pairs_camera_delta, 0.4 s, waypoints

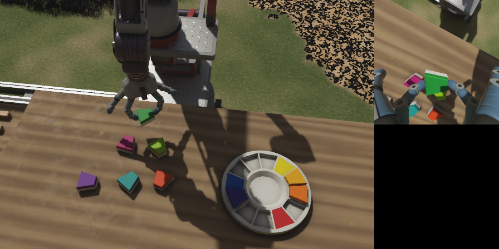R -131 -47 998, -1 57 82, 94 -28 20, 126, tips 18 -98 131, 18 104 128, -18 29 147, -18 -29 147. Camera 1716, 0 -58 -82

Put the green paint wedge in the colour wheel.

position x=+62 y=+18 z=-18 rotation rx=-0.4 ry=+10.0 rz=+13.4 thumb thumb_x=+0 thumb_y=+0 thumb_z=+1 index index_x=+0 index_y=+0 index_z=+0 middle middle_x=+0 middle_y=-15 middle_z=-4 ring ring_x=+0 ring_y=+14 ring_z=-4
